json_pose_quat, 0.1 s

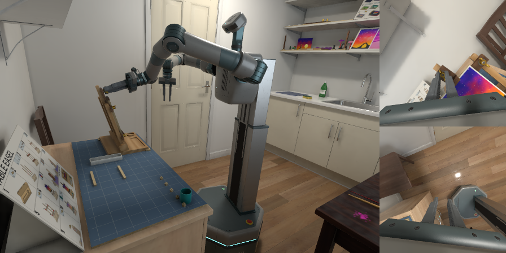R 394 -379 1016, 0 0 -100, -97 26 0, 30. L 801 -20 1139, 93 22 -28, -3 -74 -67, 14. Base. Camera 721 1193 1324, -30 -90 -31, -95 30 5
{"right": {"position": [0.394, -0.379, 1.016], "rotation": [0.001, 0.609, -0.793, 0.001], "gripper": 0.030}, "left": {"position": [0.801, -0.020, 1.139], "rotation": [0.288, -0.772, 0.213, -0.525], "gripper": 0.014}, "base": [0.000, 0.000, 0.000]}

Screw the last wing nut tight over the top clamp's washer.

{"right": {"rotation": [0.002, 0.609, -0.793, 0.001]}, "left": {"position": [0.801, -0.020, 1.140], "rotation": [0.445, -0.658, 0.457, -0.400], "gripper": 0.000}}
